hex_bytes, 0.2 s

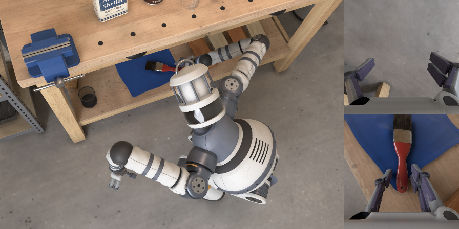R 167 1634 914, -51 83 21, 14 -17 98, 46. L -119 1684 333, 0 100 0, -39 0 -92, 120. Camera 1664, 7 93 37, 100 -8 0

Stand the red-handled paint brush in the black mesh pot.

80080C802800800800F2E800800800800800800000
